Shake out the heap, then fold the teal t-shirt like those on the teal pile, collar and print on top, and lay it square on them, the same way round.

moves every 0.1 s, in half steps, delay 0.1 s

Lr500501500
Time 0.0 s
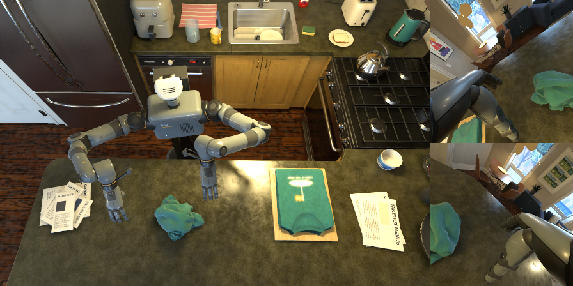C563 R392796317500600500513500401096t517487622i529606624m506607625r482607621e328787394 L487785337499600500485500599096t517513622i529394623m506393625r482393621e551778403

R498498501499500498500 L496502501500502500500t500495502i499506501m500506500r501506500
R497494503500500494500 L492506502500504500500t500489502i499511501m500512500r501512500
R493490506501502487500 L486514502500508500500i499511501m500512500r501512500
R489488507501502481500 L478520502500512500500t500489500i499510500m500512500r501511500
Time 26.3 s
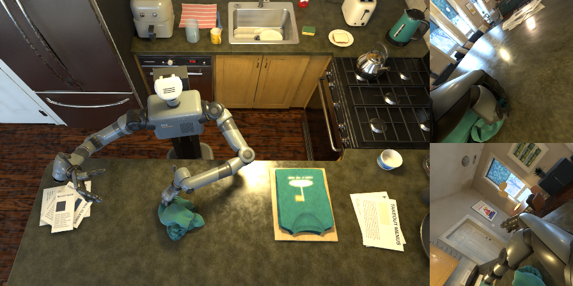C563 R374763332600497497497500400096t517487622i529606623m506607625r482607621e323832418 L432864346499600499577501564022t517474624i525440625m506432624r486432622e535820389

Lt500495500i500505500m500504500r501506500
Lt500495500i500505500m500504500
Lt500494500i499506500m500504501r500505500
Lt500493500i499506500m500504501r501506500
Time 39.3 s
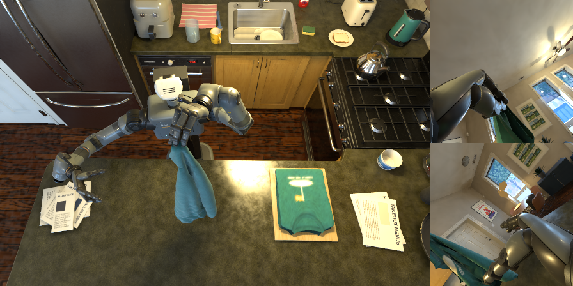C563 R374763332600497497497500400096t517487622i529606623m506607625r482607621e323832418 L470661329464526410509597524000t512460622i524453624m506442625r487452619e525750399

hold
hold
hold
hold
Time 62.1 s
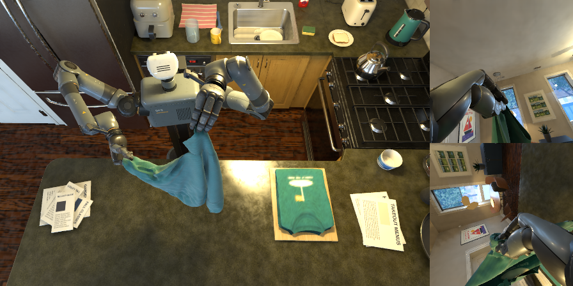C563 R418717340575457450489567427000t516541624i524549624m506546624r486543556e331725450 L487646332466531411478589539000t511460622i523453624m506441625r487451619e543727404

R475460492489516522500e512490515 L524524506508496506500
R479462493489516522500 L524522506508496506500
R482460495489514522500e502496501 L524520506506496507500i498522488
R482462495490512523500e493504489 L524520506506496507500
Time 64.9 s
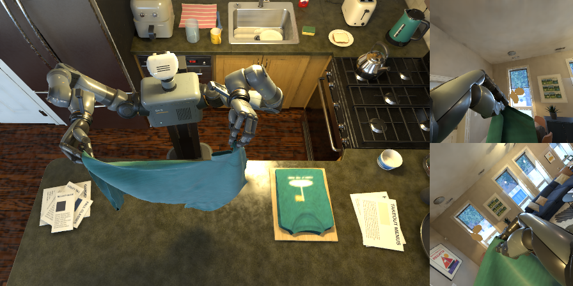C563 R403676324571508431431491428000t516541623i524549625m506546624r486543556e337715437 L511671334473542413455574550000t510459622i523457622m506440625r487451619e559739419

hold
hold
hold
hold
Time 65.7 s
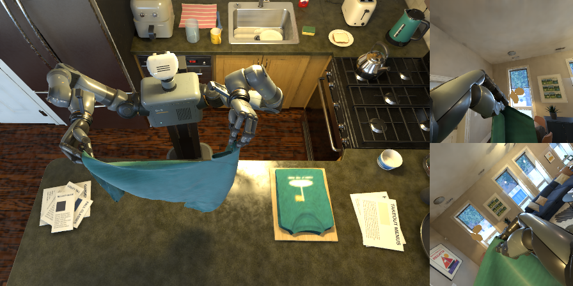C563 R403676324571508431431491428000t516541623i524549625m506546624r486543556e337715437 L511671334473542413455574550000t510459622i523457622m506440625r487451619e559739419

hold
hold
hold
hold
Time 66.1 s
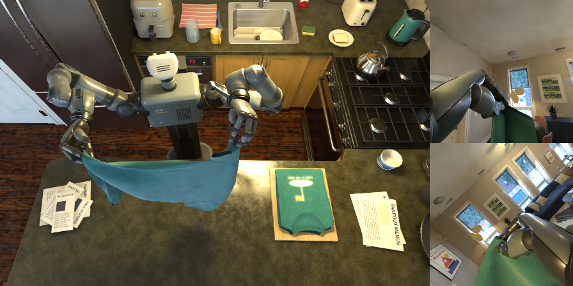C563 R403676324571508431431491428000t516541623i524549625m506546624r486543556e337715437 L511671334473542413455574550000t510459622i523457622m506440625r487451619e559739419

hold
hold
hold
hold
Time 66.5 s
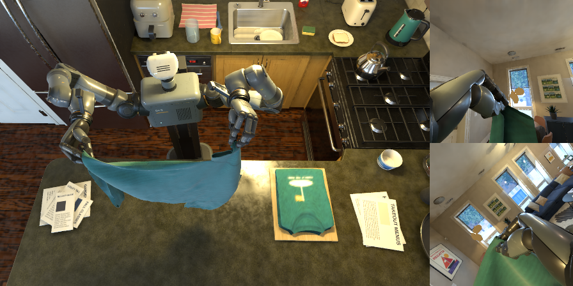C563 R403676324571508431431491428000t516541623i524549625m506546624r486543556e337715437 L511671334473542413455574550000t510459622i523457622m506440625r487451619e559739419

hold
hold
hold
hold
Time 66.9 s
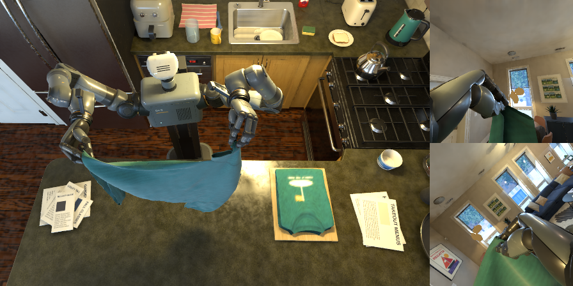C563 R403676324571508431431491428000t516541623i524549625m506546624r486543556e337715437 L511671334473542413455574550000t510459622i523457622m506440625r487451619e559739419

hold
hold
hold
hold
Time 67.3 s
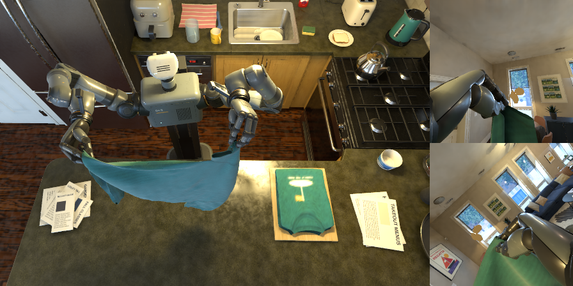C563 R403676324571508431431491428000t516541623i524549625m506546624r486543556e337715437 L511671334473542413455574550000t510459622i523457622m506440625r487451619e559739419

hold
hold
hold
hold
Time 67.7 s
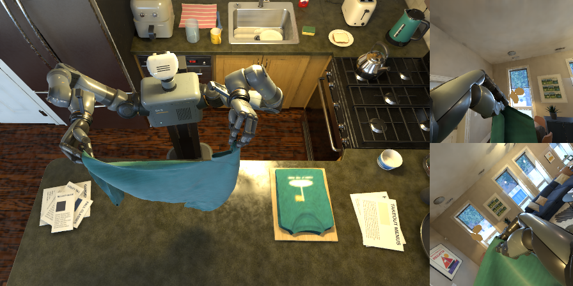C563 R403676324571508431431491428000t516541623i524549625m506546624r486543556e337715437 L511671334473542413455574550000t510459622i523457622m506440625r487451619e559739419

hold
hold
hold
hold
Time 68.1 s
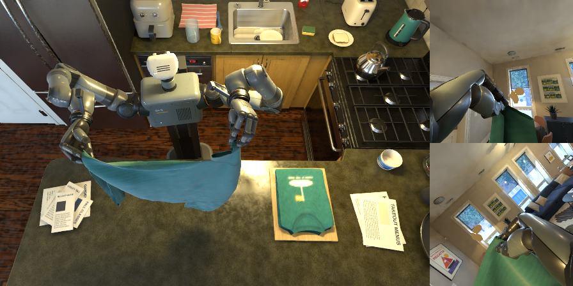C563 R403676324571508431431491428000t516541623i524549625m506546624r486543556e337715437 L511671334473542413455574550000t510459622i523457622m506440625r487451619e559739419

hold
hold
hold
hold
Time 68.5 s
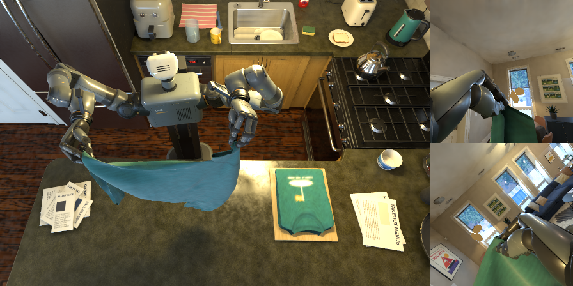C563 R403676324571508431431491428000t516541623i524549625m506546624r486543556e337715437 L511671334473542413455574550000t510459622i523457622m506440625r487451619e559739419

hold
hold
hold
hold
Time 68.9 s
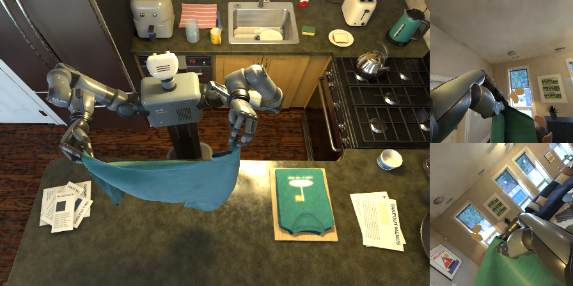C563 R403676324571508431431491428000t516541623i524549625m506546624r486543556e337715437 L511671334473542413455574550000t510459622i523457622m506440625r487451619e559739419

hold
hold
hold
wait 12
R501504496499500504500 L504498499501502504500
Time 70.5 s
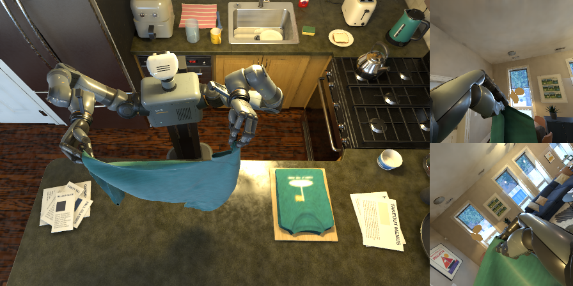C563 R403676324571508431431491428000t516541623i524549625m506546624r486543556e337715437 L511671334473542413455574550000t510459622i523457622m506440625r487451619e559739419

R503510489498502509500e501498489 L509496495504504507500
R505516482497502513500e502498485 L514496490506504513500
R508522475498504517500e507494488 L519494487507506517500
R508528469498504521500e511492487 L522494484509508518500
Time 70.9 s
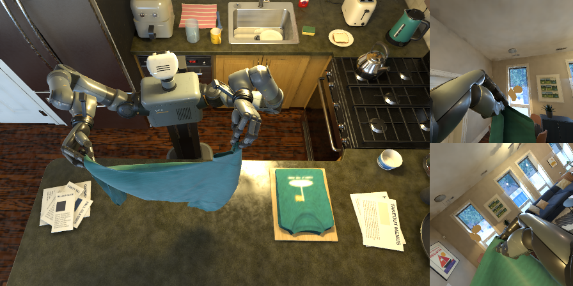C563 R404679321570513430431485429000t516541623i524549625m506546624r486543556e338714435 L513670332468543415451569553000t510459622i523458622m506440625r487451619e559739418

R510530466496504524500e510492483 L526492483510508522500
R509528471496504524500e507494481 L524492483510508520500
R506524476497504519500e505496482 L521494486509506516500
R503518481498504515500e504498484 L516496491506504513500
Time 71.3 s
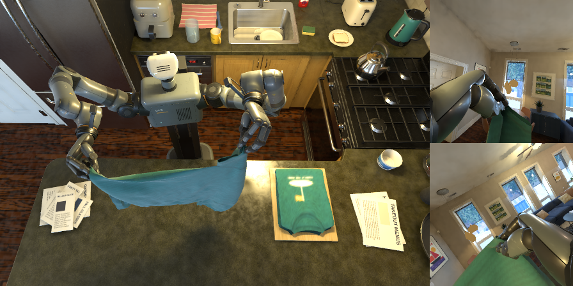C563 R406686314564523427433472431000t516542623i524549625m506546624r486543556e340713431 L518668329456543421445557561000t510459622i523458622m506440625r487451619e558739415

R501512487497502511500e503500489 L509496495503504510500
R501506496 L504498499502502506500
hold
L501498502
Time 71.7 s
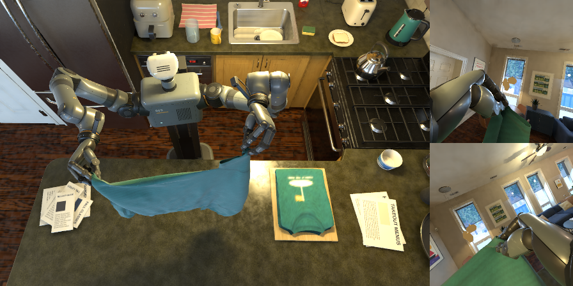C563 R406688311562526426434467433000t516542623i524549625m506546624r486543556e341712429 L520668327452542423443552564000t510459622i523458622m506440625r487451619e557739413

hold
hold
hold
hold
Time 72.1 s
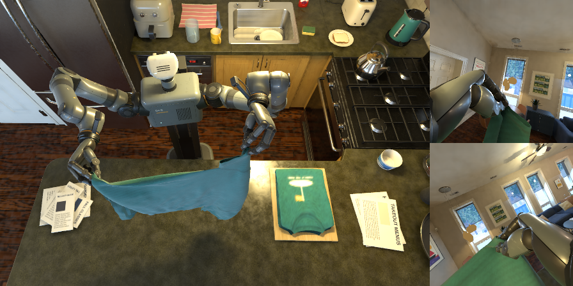C563 R406688311562526426434467433000t516542623i524549625m506546624r486543556e341712429 L520668327452542423443552564000t510459622i523458622m506440625r487451619e557739413

R501468489 L501468489e475482469
R502438479 L503436481e455460456
R503430474 L501428475
R503430474 L503430472
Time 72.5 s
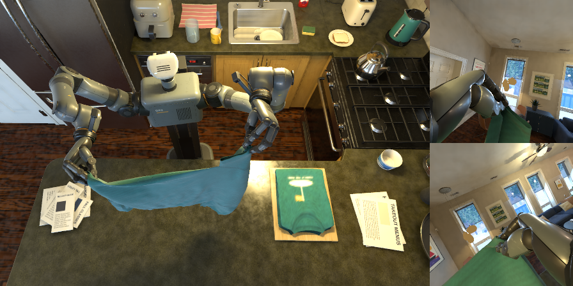C563 R407680308562526426434467433000t516542623i524549625m506546624r486543556e344710427 L521659325452542423444552564000t510459622i523458622m506440625r487451619e552735408

R502428477 L503426474
R504426478e535490461 L502426479
R505432480e525502446 L503432481
R498460486e512506459 L501458487
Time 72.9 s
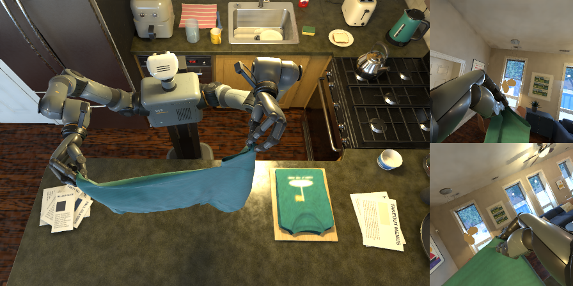C563 R408664303562527426434467433000t516542623i524549625m506546624r486543556e353706420 L521644319451543424444552565000t510459622i523458622m506441625r487451619e539720405

R495494495e496506486 L499492498
R498540515e463518510 L500540515
R498580532e438530523 L500580531
R499594542e433538528 L500600537
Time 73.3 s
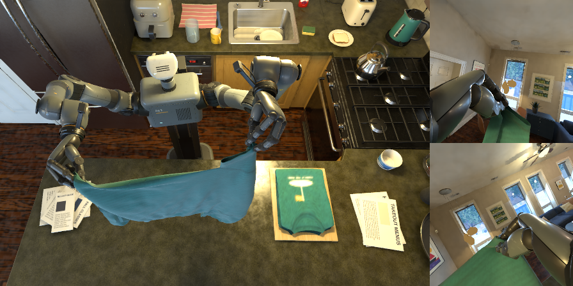C563 R407668303562526426434467433000t516542623i524549625m506546624r486543556e351708416 L521647319452542423443552564000t510459622i523458622m506441625r487450619e538719405

R496596540 L498600540
R493592535 L495594536
R495556520 L492560523
R497512503 L495514505
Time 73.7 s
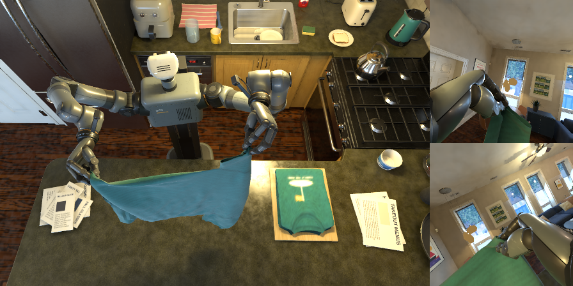C563 R407687311562526426434467433000t516542623i524549625m506546624r486543556e337717422 L521667327453541422443553563000t509459622i523458622m506441625r487450619e555738411

R500460484 L502458485
R504422470 L506420469
R507404465 L505402465
R507400463 L505398465
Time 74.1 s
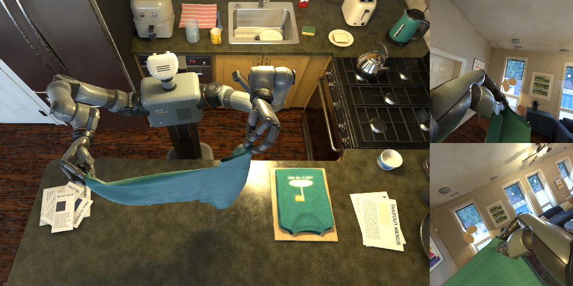C563 R407676307562526426434467433000t516542623i524549625m506546624r486543556e341714421 L521656323452542423444552564000t509459622i523458622m506441625r487451619e550732408

R504404468 L502404470
R502442483 L500442484
R500486500e503502489 L500486500
R496538518e460522505 L502538516
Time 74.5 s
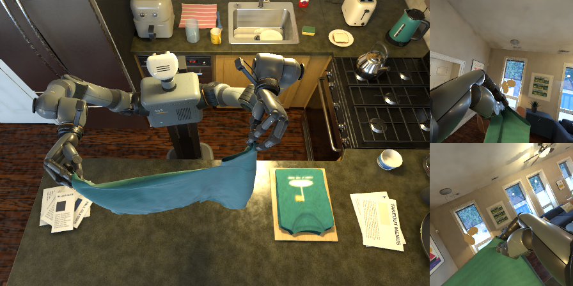C563 R408661301562527426434467433000t516542623i524549625m506546624r486543556e354707415 L521641317452543424444552565000t509459622i523458622m506441625r487450619e534715406

R496580530e435532522 L502580529e577586500
R497596536 L499600535
R495598536 L496602538
R493592537 L493594537
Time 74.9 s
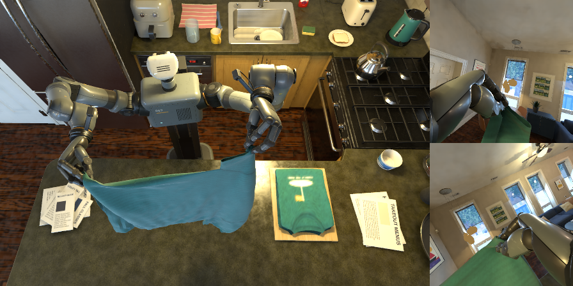C563 R407678308562526426434467433000t516542623i524549625m506546624r486543556e343714418 L521658323452542422443552563000t509459622i523458622m506441625r487450619e548730407

R496556524 L494556524
R497510505 L496510507
R502460483 L502460485
R506420467 L506420467
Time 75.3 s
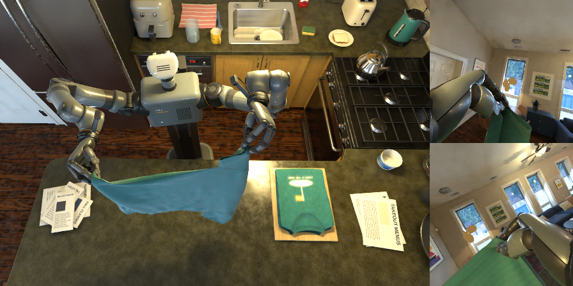C563 R406686311562526426434467433000t516542623i524549625m506546624r486543556e336719421 L520666327452542423443552563000t509459622i523458622m506441625r487451619e556739412

R506404461 L505402464
R505398464e561466467 L505398465
R502406470 L503404472
R500444484 L500442485
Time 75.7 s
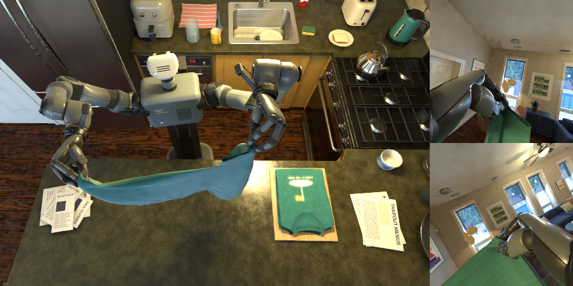C563 R408666303562527426434467433000t516542623i524549625m506546624r486543556e348710416 L521645319451543424444551565000t509459622i523458622m506440625r487451619e541722405

R500484500 L499486498
R498538517 L504538514
R498580530 L503580528e577584502
R497596536 L499602535e585596514
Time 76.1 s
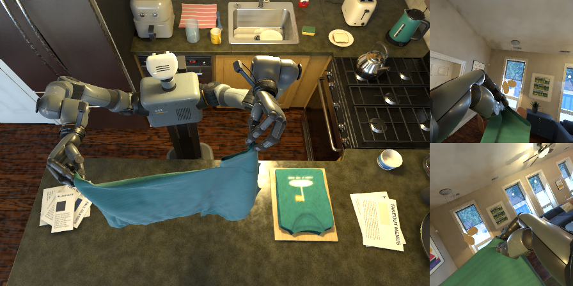C563 R407667304562526426434467433000t516542623i524549625m506546624r486543556e350709415 L521646319452542423443552564000t509459622i523459621m506440625r487450619e538719405

R496600538 L496602538e577586533
R493592537 L493594537502502499500e564566547
R494556522 L492558525e539540537
R498518507 L495518512
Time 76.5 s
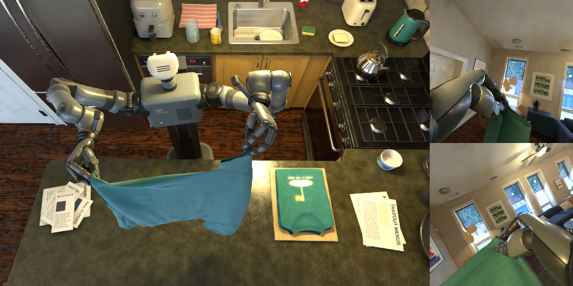C563 R407687311562525426434467433000t516542623i524549625m506546624r486543556e337718421 L520667327453542423443553563000t509459622i523459621m506440625r487450619e555738412

L501502502
hold
hold
hold
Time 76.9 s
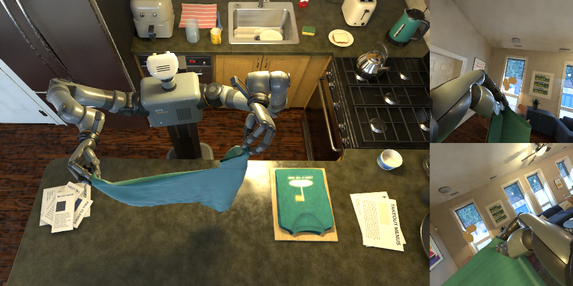C563 R407688311562526426434467433000t516542623i524549625m506546624r486543556e335719421 L520668327452542423444552564000t509459622i523459621m506440625r487451619e557739414

hold
hold
R497498503 L499498502
L499500502
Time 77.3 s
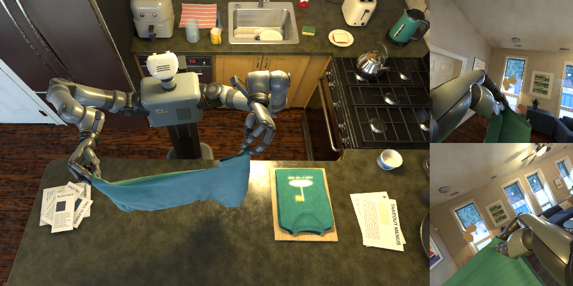C563 R406688312562526426434467433000t516542623i524549625m506546624r486543556e335719421 L520668328452542423444552564000t509459622i523459621m506440625r487450619e557739413

hold
hold
L501498502
hold
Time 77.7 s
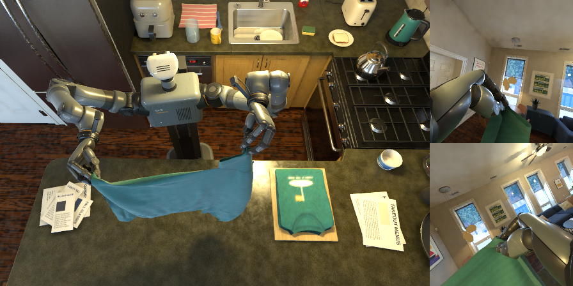C563 R406688312562526426434467433000t516542623i524549625m506546624r486543556e335719421 L520668328452542423444552564000t509459622i523459621m506440625r487450619e557739414

hold
hold
hold
hold
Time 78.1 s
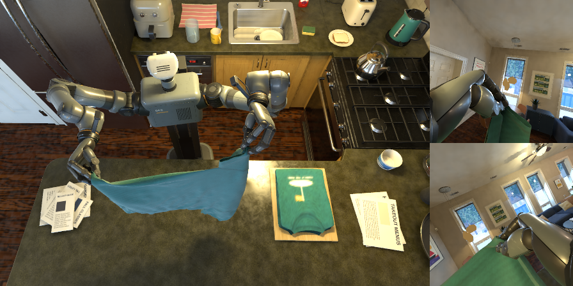C563 R406688312562526426434467433000t516542623i524549625m506546624r486543556e335719421 L520668328452542423444552564000t509459622i523459621m506440625r487450619e557739414

hold
hold
hold
hold
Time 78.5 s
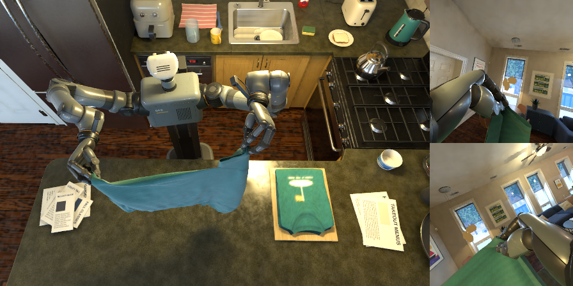C563 R406688312562526426434467433000t516542623i524549625m506546624r486543556e335719421 L520668328452542423444552564000t509459622i523459621m506440625r487450619e557739414

hold
hold
hold
hold
